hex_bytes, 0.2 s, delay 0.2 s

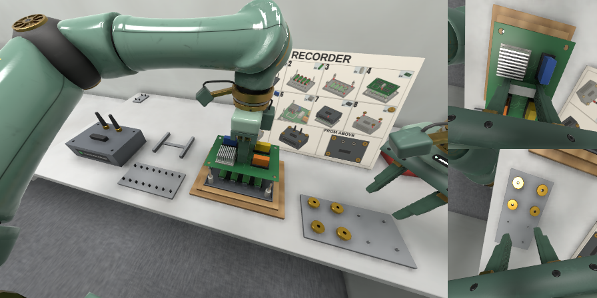R 283 242 122, 0 100 0, -25 0 97, 38. L 48 252 249, 0 100 -1, 27 1 96, 39. Base. Camera 1184, 0 70 71, 100 0 0

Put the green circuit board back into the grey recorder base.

800800800800800800A76803802807800800800FF2800800800
